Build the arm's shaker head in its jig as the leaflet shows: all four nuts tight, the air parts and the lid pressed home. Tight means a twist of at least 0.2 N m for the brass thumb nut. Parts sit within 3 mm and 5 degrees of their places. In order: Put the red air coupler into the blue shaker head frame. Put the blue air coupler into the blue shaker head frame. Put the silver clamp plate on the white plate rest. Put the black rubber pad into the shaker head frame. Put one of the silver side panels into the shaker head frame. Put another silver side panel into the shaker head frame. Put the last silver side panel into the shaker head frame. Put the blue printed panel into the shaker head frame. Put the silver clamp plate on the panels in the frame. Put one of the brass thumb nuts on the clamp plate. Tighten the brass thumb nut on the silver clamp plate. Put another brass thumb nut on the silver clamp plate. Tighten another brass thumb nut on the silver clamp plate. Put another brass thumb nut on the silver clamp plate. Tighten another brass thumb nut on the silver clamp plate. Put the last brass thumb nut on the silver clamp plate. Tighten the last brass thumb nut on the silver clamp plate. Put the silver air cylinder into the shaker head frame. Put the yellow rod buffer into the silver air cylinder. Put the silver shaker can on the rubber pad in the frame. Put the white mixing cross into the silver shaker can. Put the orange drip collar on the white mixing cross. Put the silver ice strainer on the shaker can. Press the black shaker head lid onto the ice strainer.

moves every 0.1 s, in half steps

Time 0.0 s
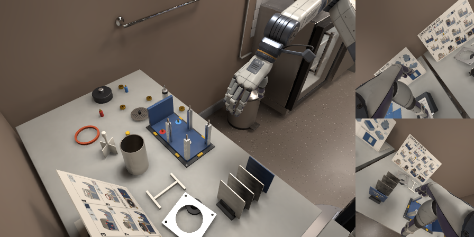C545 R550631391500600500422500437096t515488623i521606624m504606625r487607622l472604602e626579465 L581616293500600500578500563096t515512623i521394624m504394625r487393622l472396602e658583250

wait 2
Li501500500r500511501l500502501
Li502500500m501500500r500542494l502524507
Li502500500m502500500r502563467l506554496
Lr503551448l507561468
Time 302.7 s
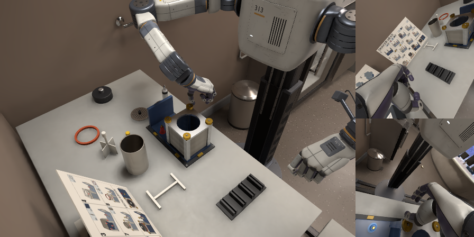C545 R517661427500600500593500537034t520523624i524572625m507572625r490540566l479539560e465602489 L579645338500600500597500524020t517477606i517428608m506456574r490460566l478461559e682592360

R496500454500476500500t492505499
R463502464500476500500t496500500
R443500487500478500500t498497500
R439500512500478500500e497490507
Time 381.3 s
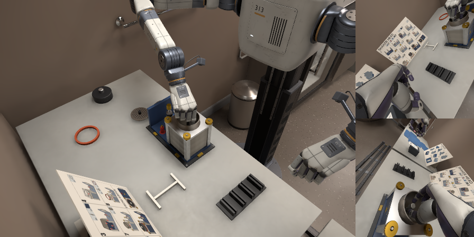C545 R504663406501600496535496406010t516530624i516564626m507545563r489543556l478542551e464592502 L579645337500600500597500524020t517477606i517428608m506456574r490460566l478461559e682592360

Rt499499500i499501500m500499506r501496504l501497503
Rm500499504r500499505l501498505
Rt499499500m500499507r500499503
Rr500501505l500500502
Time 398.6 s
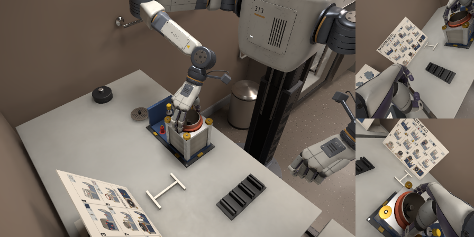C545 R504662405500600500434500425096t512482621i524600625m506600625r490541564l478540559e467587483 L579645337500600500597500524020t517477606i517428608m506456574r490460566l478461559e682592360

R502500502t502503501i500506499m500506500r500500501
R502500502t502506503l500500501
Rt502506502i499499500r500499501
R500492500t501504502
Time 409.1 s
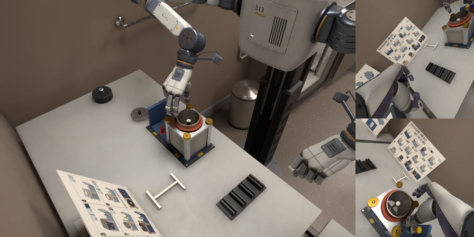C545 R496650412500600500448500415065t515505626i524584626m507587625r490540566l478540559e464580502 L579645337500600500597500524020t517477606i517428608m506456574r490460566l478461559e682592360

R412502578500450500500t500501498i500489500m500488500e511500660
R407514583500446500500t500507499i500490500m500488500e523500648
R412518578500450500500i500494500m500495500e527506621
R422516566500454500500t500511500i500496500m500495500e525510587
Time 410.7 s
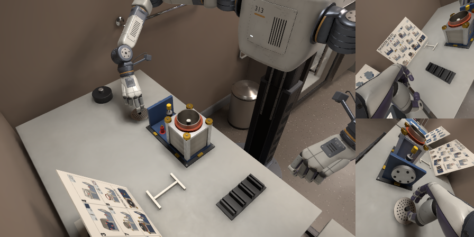C545 R452685451500600500532500405031t515524625i524570625m506570625r490540566l479539560e470599538 L579645337500600500597500524020t517477606i517428608m506456574r490460566l478461559e682592360

R500510500
hold
hold
R500500500
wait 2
R500518500
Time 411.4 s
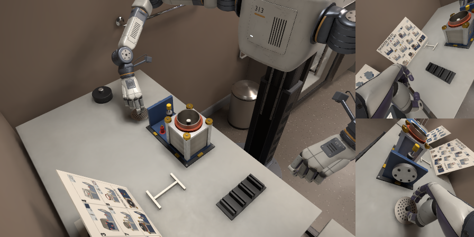C545 R452687451500600500532500405032t515523624i524570625m506570625r490540566l479539560e470600538 L579645337500600500597500524020t517477606i517428608m506456574r490460566l478461559e682592360

R498532500
R498536500
R498526500
R502516500
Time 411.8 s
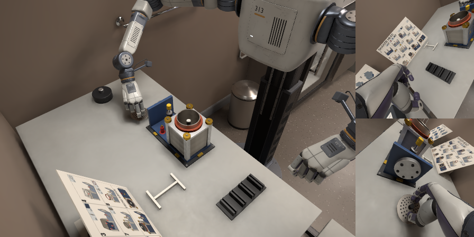C545 R452693451500600500532500405032t515523624i524570625m506570625r490540566l479539560e470603536 L578645337500600500597500524020t517477606i517428608m506456574r490460566l478461559e682592360

hold
hold
hold
Rt500505500i500496500m500495500
hold
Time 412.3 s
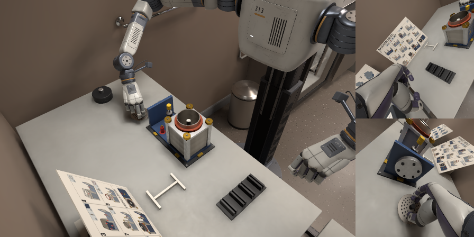C545 R452693451500600500532500405030t515524624i524569625m506569625r490540566l479539560e470603536 L579645337500600500597500524020t517477606i517428608m506456574r490460566l478461559e682592360

Ri500496500m500495500
Rt500504500i500496500m500495500
Ri500496500m500495500
Rt500503500i500496500m500495500
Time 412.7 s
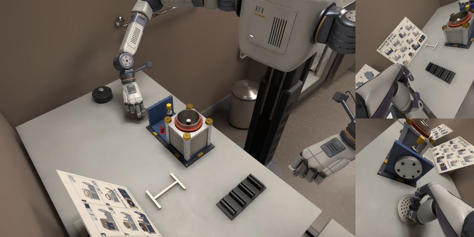C545 R452693451500600500532500405020t515529624i524564625m506563625r490540566l479539560e470603536 L579645337500600500597500524020t517477606i517428608m506456574r490460566l478461559e682592360

Rt500504500i500496500m500495500
Ri500496500m500495500
Rt500504500i500495500m500495500
Rt500504500i500495500m500495500
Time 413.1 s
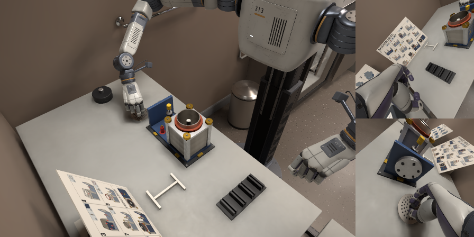C545 R452693451500600500532500405010t515533624i524559625m507557626r490540566l479539560e470603536 L579645337500600500597500524020t517477606i517428608m506456574r490460566l478461559e682592360

Rt500499500i500495500m500499500
Ri500495500
Rt500505498i499499499m500497498
Rt500511497i499499499m499495498r500500498l500501498
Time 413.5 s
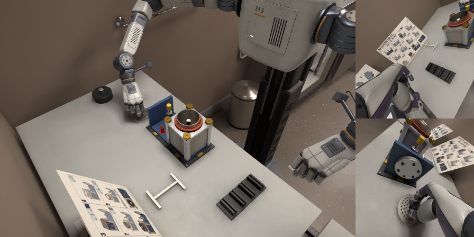C545 R452693451500600500532500405008t515532624i524555626m507555626r490540566l479539560e470603536 L579645337500600500597500524020t517477606i517428608m506456574r490460566l478461559e682592360

Rt501511497r500500497l501500497
Ri500497499r500500497
R500494500t500508498r500500497l501500497
R500482500i499496498r500500497
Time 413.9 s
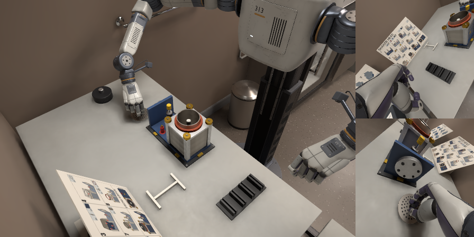C545 R452693451500600500532500405006t516535624i524556625m506555626r490540563l480539556e470603536 L579645337500600500597500524020t517477606i517428608m506456574r490460566l478461559e682592360

R500472500r500500497l500500498
R500468500r500500497l500500498
R500474500
hold
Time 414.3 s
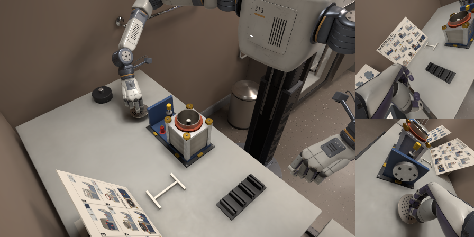C545 R452688451500600500532500405006t516535624i524556625m506555626r490540560l479539554e470601538 L579645337500600500597500524020t517477606i517428608m506456574r490460566l478461559e682592360

R500496500r500501498l500501498
hold
hold
R500484500r499501499l500501499e501488504
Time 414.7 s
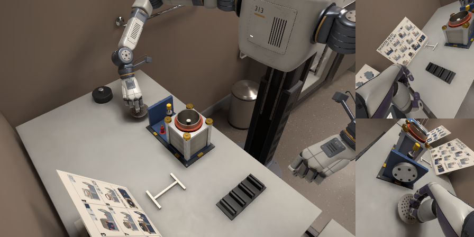C545 R452687451500600500532500405006t516535624i524556625m506555626r491540557l479540552e470601538 L579645337500600500597500524020t517477606i517428608m506456574r490460566l478461559e682592360

R502466498e501482506
R507444493e504478513
R512426490r500502499l500501500e505474515
R523406480e505468515
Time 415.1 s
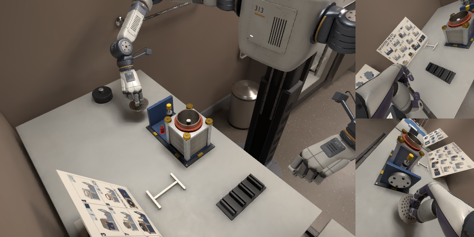C545 R453675450500600500532500405006t516535624i524556625m506555626r490542556l478542551e471596540 L579645337500600500597500524020t517477606i517428608m506456574r490460566l478461559e682592360

R535394470e504468510
R551396455t499509498i499495499m500494498e500468498
R565406444t499510497m500494497e493468481
R580426432e486470464
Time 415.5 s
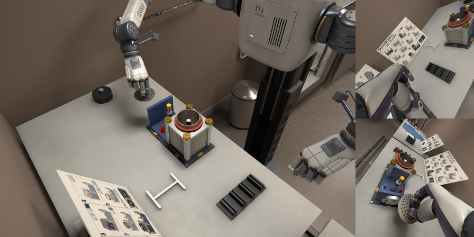C545 R462657442499600500532500405006t515535624i524556625m506555626r490543556l478542551e471590540 L579645337500600500597500524020t517477606i517428608m506456574r490460566l478461559e682592360

R590442422t500511497i499495498e481470447
R599462414e477466427
R602476411
R604486409t499507498i499497499m500496498
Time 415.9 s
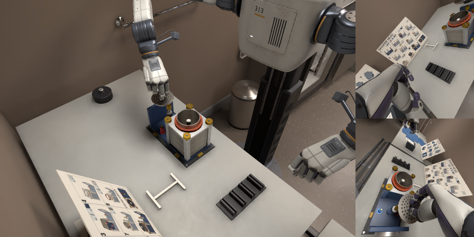C545 R484648423499600500532501405005t515535624i524556625m506555626r490543556l478542551e467583527 L579645337500600500597500524020t517477606i517428608m506456574r490460566l478461559e682592360

R601492414
R589498426t500508497i499496498m500495497e492474404
R573504439t500509497i499495498m500494497
R551508455t500511497i499494498
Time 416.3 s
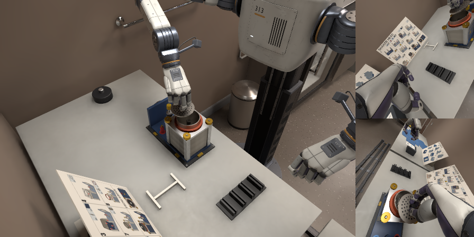C545 R501648408500600501532501405006t515535624i523556625m506555625r490543556l478542551e465578507 L579645337500600500597500524020t517477606i517428608m506456574r490460566l478461559e682592360

R535510470i499495498
R518510485
R505510495t500509497
Rt499507498i499496499m500495498
